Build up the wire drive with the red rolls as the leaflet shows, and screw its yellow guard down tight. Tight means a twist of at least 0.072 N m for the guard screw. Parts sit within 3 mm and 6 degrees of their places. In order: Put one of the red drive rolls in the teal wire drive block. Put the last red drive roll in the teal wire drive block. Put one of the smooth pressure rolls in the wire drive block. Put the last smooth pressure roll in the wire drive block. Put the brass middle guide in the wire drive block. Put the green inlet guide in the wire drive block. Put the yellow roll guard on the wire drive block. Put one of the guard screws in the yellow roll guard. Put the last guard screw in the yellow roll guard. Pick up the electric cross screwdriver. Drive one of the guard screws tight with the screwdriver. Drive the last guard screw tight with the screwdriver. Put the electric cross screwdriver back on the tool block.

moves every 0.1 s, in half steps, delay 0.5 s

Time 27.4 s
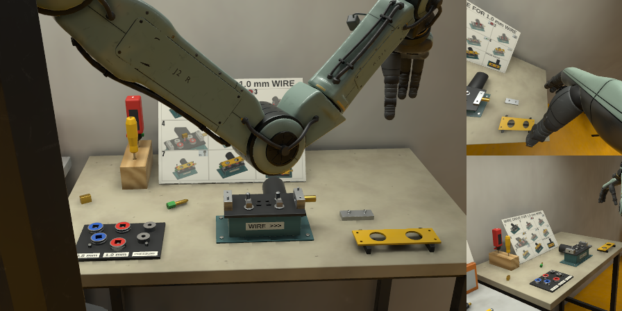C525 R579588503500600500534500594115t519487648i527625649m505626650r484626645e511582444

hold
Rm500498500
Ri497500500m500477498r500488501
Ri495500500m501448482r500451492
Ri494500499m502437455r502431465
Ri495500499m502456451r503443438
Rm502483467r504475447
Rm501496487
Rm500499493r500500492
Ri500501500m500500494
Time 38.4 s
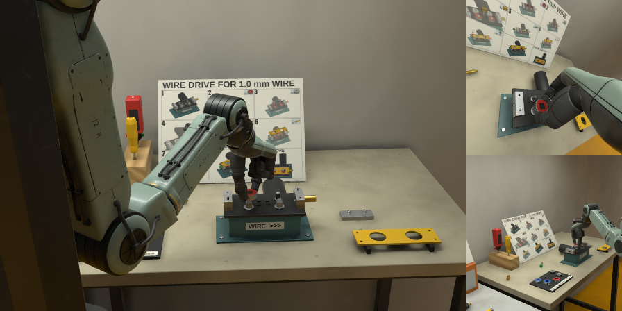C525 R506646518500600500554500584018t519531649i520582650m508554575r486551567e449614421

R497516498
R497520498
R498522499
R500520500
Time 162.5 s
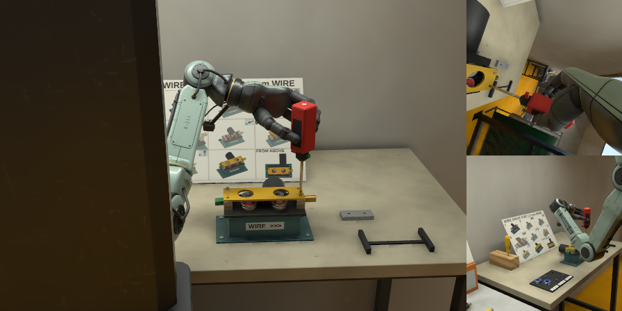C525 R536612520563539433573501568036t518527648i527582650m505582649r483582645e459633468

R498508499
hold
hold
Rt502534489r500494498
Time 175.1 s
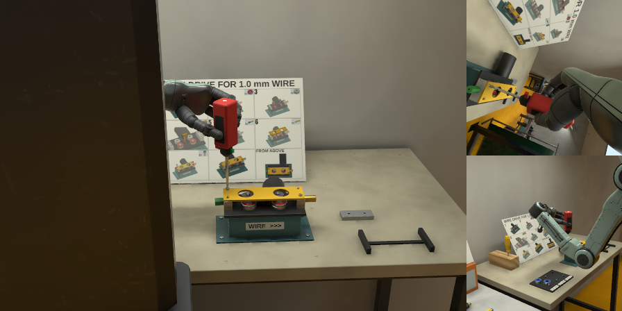C525 R492612528572539443562500578036t518527649i527582650m505582649r483582645e442635466

hold
hold
Rt504535489
hold
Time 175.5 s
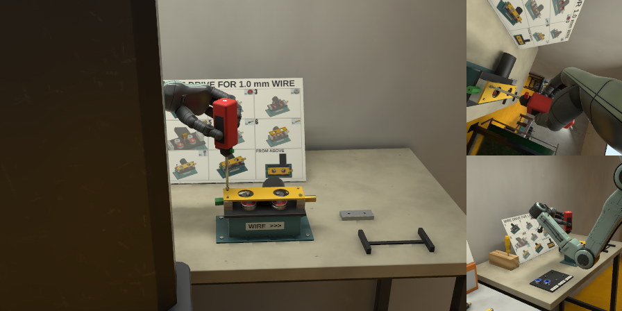C525 R492612528572539443562500578036t518527649i527582650m505582649r483582645e442635466

hold
hold
R500508500
hold
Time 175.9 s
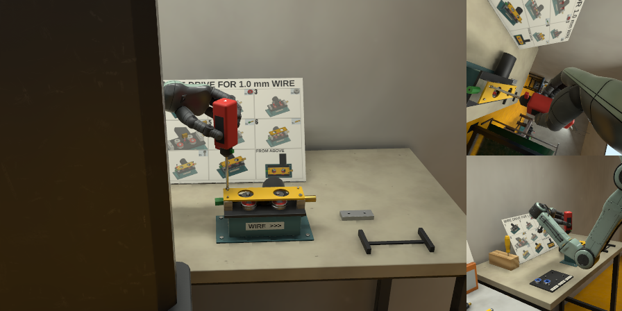C525 R492613528572539443562500578036t518527649i527582650m505582649r483582645e442635466

hold
hold
hold
hold
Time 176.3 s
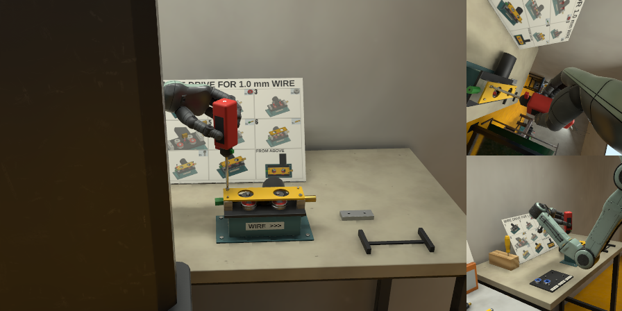C525 R492613528572539443562500578036t518527649i527582650m505582649r483582645e442635466

hold
hold
Rt505535489r500496499
hold
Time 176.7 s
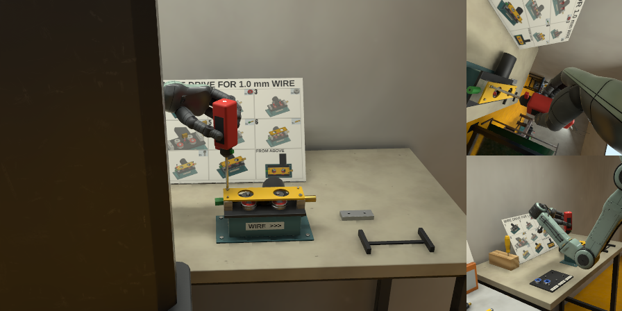C525 R492613528572539443562500578036t518527649i527582650m505582649r483582645e442635466

hold
hold
hold
hold
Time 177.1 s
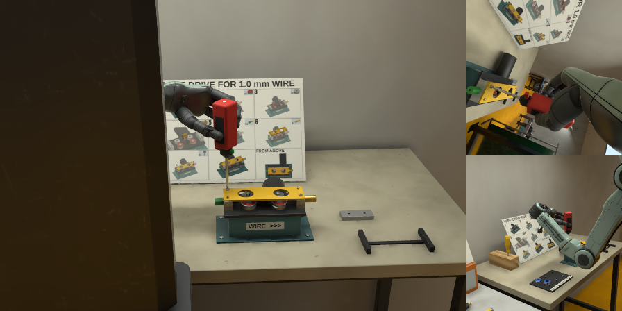C525 R492613528572539443562500578036t518527649i527582650m505582649r483582645e442635466

hold
R500506500
hold
hold
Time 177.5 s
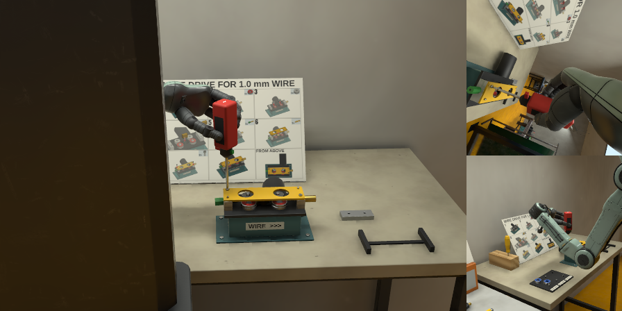C525 R492613528572539443562500578036t518527649i527582650m505582649r483582645e442635466

R502506501
hold
hold
R500506500
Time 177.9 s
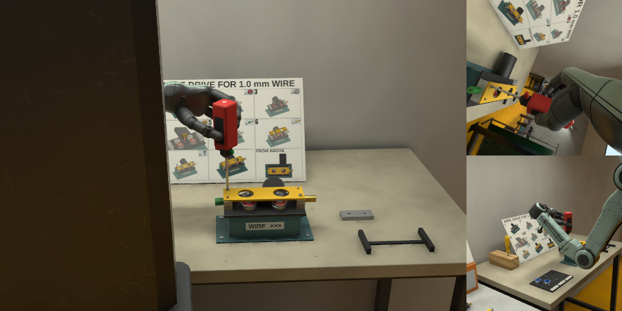C525 R492613528572539443562500578036t518527649i527582650m505582649r483582645e442635466

hold
hold
hold
R501506498
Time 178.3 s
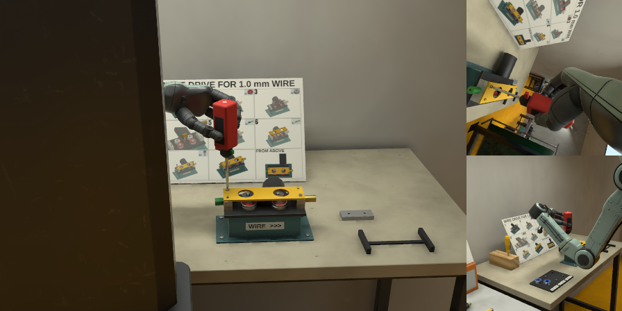C525 R492613528572539443562500578036t518527649i527582650m505582649r483582645e442635466

hold
hold
R502506501
hold
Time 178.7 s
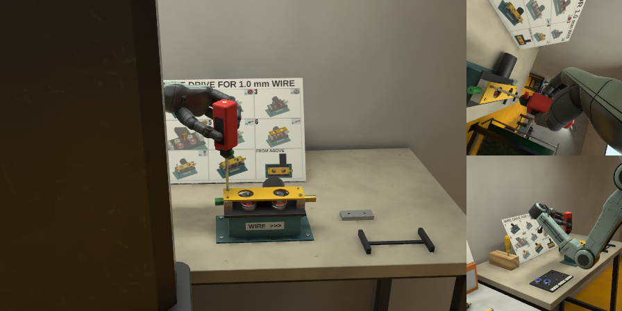C525 R492613528572539443562500578036t518527649i527582650m505582649r483582645e442635466

R500506500499500502500
hold
hold
Rt506536488
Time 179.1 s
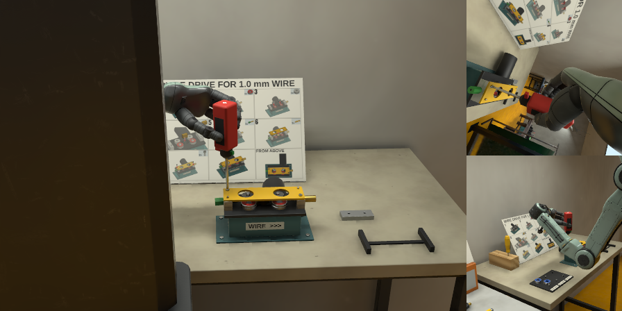C525 R492613528572539443562500579036t518527649i527582650m505582649r483582645e442635465

hold
hold
hold
R500500497
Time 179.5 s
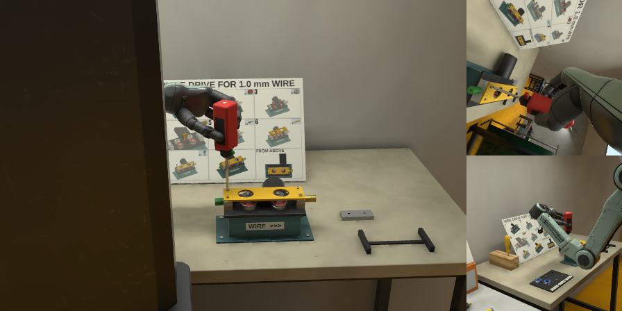C525 R492614528573539444561501579036t518527649i527581649m505582649r483582645e442635465

R500498497
R500498497500500500500
R498498496500494500500
R498498496502490501500
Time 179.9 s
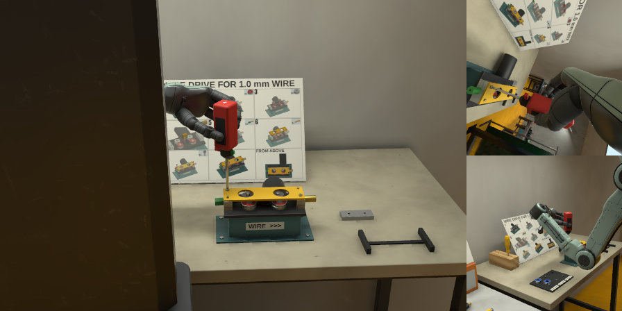C525 R492614528574539445560501580036t518526649i527581649m505582649r483582645e442635465

R497498498500488500500
R498498499500490500500
R498496499500494500500
R500480500
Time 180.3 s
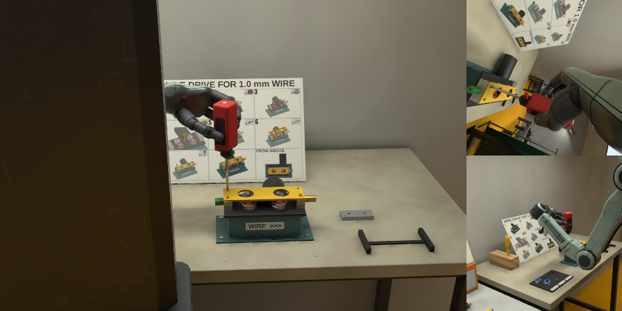C525 R492613528575539447557501582036t519526649i528581649m505582649r483582645e442636463

R496462505501498498500
R480452522501496498500
R461452546500492500500
R445472566500488500500
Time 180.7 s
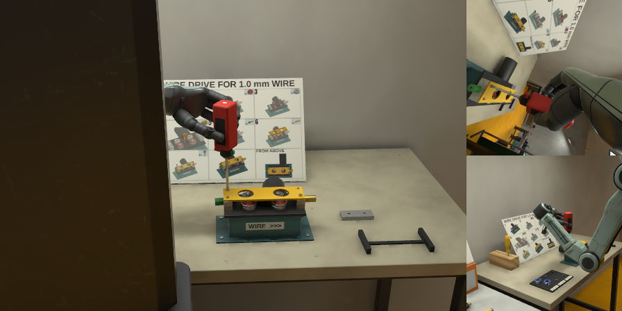C525 R492613527579539453550501586036t520527649i528582650m505582649r483582645e442637460

R435496576500486500500
R434506578500484500500
R434506578500482500500t501535489i499479494
R433508579502482501500
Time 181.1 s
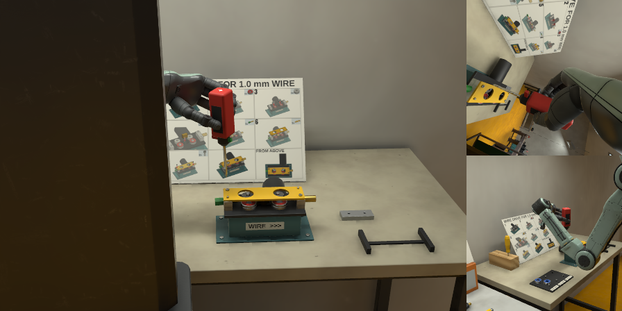C525 R488604533581539456547501588036t522527649i528582650m505582649r483581645e439634468

R434508581502484501500
R434508581502484501500
R433508579502482501500
R434506578500482500500
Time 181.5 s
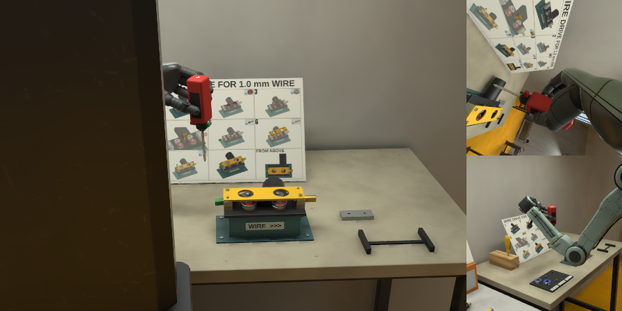C525 R473604550586539466537501593036t522528649i527583650m505582649r483581645e433629475

R435506579500482500500t500534488i500478493
R434506581502482501500
R434506581502482501500
R433508579502482501500
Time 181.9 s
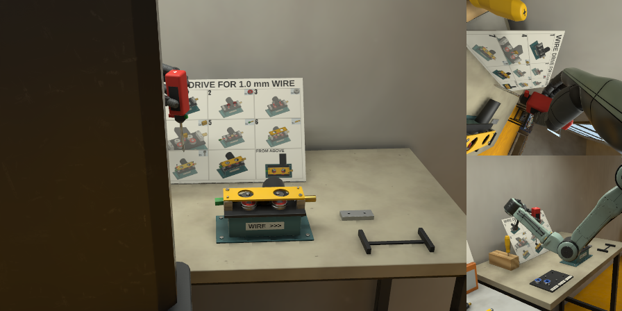C525 R458606569589539476525501597036t522528649i527583650m505582649r483581645e426622483

R435508579502482501500
R437506577502482501500t499534489r501497500
R439508574500482503500
R450522560500484503500
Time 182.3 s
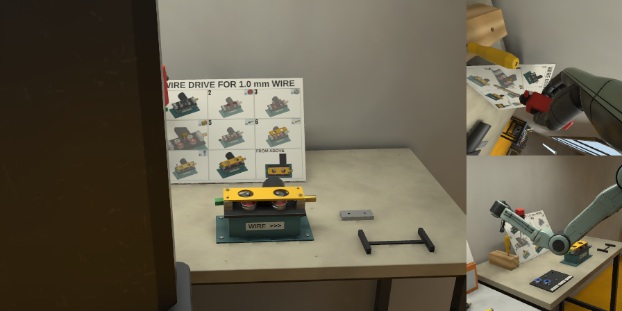C525 R443607587591538487513501599036t521528648i528582650m505582649r483581645e419614491

R466534540502486501500
R485534519502488501500
R496526505503492502500
R503514500
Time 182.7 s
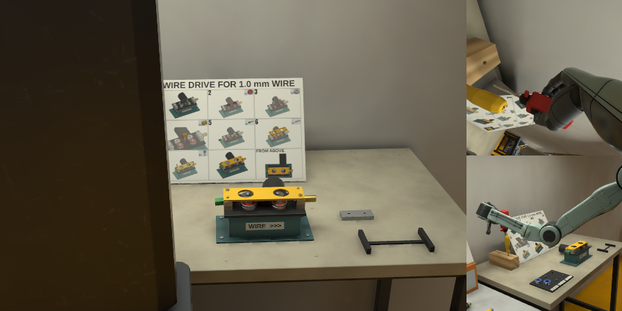C525 R428609604592538498501502600036t521528648i528582650m505582649r484581646e412601499

hold
R500498500
hold
hold
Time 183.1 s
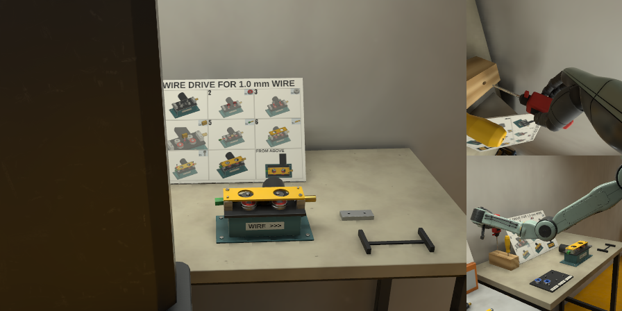C525 R424616610592539506494501600036t520528648i528582650m505582649r484581646e411600500

hold
hold
hold
R501508498497498500500
R504516498496498499500t498534489r500495499
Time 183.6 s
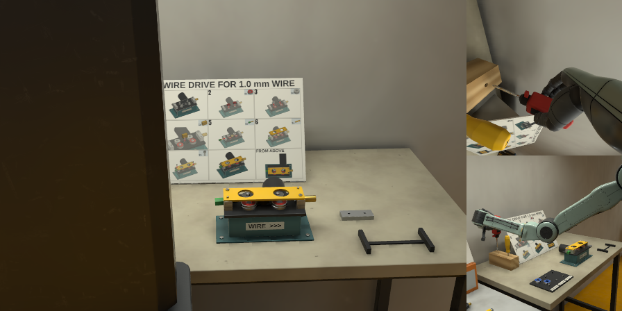C525 R424617610592539506493500600036t520528648i528582650m505582649r484581646e411601499

R504518498496500499500
R501516498
R500514500
R500512500
hold
R500500497
